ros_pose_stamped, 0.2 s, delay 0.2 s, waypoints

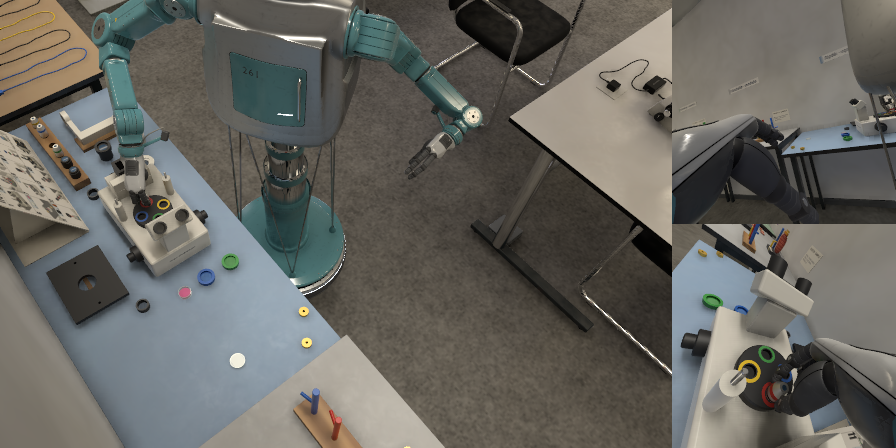R 361 -288 114, -1 1 -100, 96 28 0, 4, tips 4 33 125, 26 58 126, 7 45 69. L 45 399 150, 46 -58 -67, -83 -1 -55, 96, tips 15 12 123, 21 -106 124, 4 -106 125. Base. Camera 1150 403 1471, -54 -10 -84, -27 96 6
right_pose: {position: {x: 0.3614, y: -0.2885, z: 0.1145}, orientation: {x: -0.600, y: -0.800, z: -0.001, w: 0.005}}
right_gripper: {position: 0.0040}
right_thumb: {thumb_x: 0.0038, thumb_y: 0.0327, thumb_z: 0.1246}
right_index: {index_x: 0.0259, index_y: 0.0584, index_z: 0.1260}
right_middle: {middle_x: 0.0069, middle_y: 0.0449, middle_z: 0.0694}
left_pose: {position: {x: 0.0452, y: 0.3994, z: 0.1501}, orientation: {x: 0.586, y: -0.703, z: 0.403, w: 0.011}}
left_gripper: {position: 0.0960}
left_thumb: {thumb_x: 0.0152, thumb_y: 0.0120, thumb_z: 0.1231}
left_index: {index_x: 0.0212, index_y: -0.1057, index_z: 0.1242}
left_middle: {middle_x: 0.0041, middle_y: -0.1062, middle_z: 0.1253}
base: {forward: 0.0000, left: 0.0000, turn_left: 0.000}

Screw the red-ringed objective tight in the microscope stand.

right_pose: {position: {x: 0.3614, y: -0.2887, z: 0.1143}, orientation: {x: -0.600, y: -0.800, z: -0.001, w: 0.005}}
right_gripper: {position: 0.0000}
right_thumb: {thumb_x: 0.0160, thumb_y: 0.0371, thumb_z: 0.1226}
right_index: {index_x: 0.0172, index_y: 0.0539, index_z: 0.1233}
right_middle: {middle_x: 0.0069, middle_y: 0.0448, middle_z: 0.0686}
left_pose: {position: {x: 0.0449, y: 0.3998, z: 0.1504}, orientation: {x: 0.587, y: -0.704, z: 0.400, w: 0.010}}
base: {forward: -0.0001, left: -0.0001, turn_left: 0.000}
